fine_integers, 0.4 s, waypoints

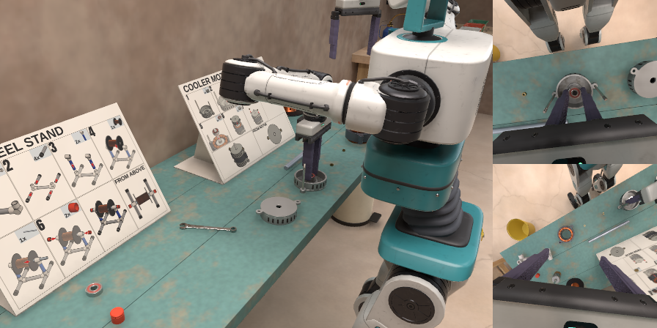R 331 -380 302, 0 0 -100, 63 77 0, 128. L 307 -33 35, 0 0 -100, 5 100 0, 31. Base. Camera -86 1002 618, 45 -77 -45, -86 -50 0
33068,-37987,30219,10577,29579,36,12800,30678,-3269,3477,709,31383,32,3074,0,0,0

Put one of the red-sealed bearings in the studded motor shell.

33063,-37985,30219,10547,29577,37,12800,30567,-3331,2842,573,31459,-40,2794,-3,0,2
